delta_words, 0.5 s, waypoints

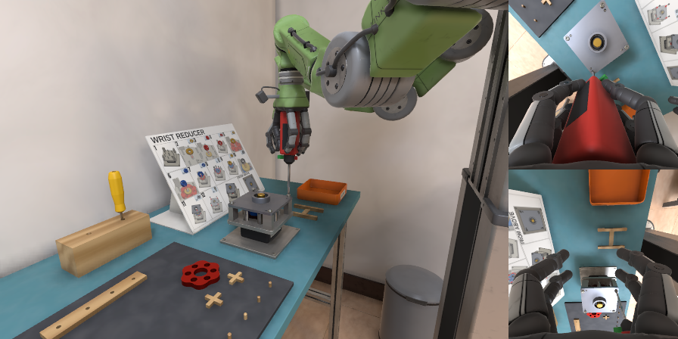R 103 156 844, 0 100 -1, 86 0 -51, 69, tips 18 -43 147, 18 43 147, -18 43 147, -18 -43 147. L 89 117 677, 0 100 0, -36 0 93, 21, tips 20 19 145, 18 -18 145, -18 -15 145, -18 17 146. Base. Camera 350, 0 25 97, 100 2 0

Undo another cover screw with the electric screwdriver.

R left 1 down 1 away 1 tipaway 0 open 1t500500500i500501500m500501500r500499500 L left 2 up 8 near 1 tipnear 1 ccw 1 close 15t499470484i500544472m500541471r500457471 B500500500
